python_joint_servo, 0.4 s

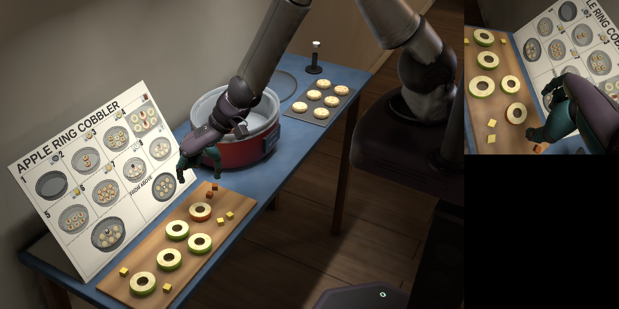R joints -38 42 -7 114 -40 -17 33, 446 295 127, -1 0 -100, 71 71 0, 45, tips 15 6 125, 15 88 125, 6 44 74, -10 40 66, -21 39 59. Torso joints 781. Base. Camera -172 1027 890, 47 -66 -59, -82 -57 -2
arm.servo_j([-0.670, 0.739, -0.118, 1.991, -0.701, -0.293, 0.568])
arm.gripper.move(0.045)
arm.move_thumb(0.015, 0.006, 0.125)
arm.move_index(0.015, 0.088, 0.125)
arm.move_middle(0.006, 0.044, 0.074)
arm.move_ring(-0.010, 0.040, 0.066)
arm.move_little(-0.021, 0.039, 0.059)
torso.move(0.781)
base.move(0.000, 0.000, 0.000)

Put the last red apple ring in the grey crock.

arm.servo_j([-0.792, 0.936, -0.213, 1.930, -0.520, -0.424, 0.490])
arm.move_index(0.015, 0.089, 0.125)
